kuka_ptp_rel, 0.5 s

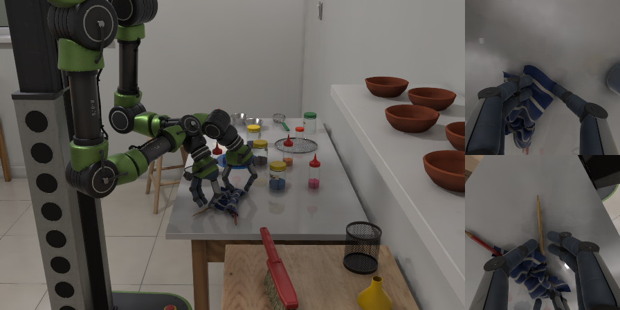R joints -55 -10 111 -40 -97 -99, 323 -3 29, 0 0 -100, -84 54 0, 15, tips 0 -17 145, 12 16 147, -12 15 146. L joints -21 -15 114 -19 -64 -150, 417 129 20, 0 0 -100, 99 12 0, 31, tips 0 25 145, 12 -24 146, -12 -23 146. Torso joints 618. Base. Camera 507 -1347 728, -7 93 -37, 100 7 -1

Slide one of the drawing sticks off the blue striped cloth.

R: GRIP(14.5)
L: PTP_REL {A1 0.11, A2 -0.07, A3 -1.05, A4 -0.11, A5 1.08, A6 0.29}
L: GRIP(31.6)
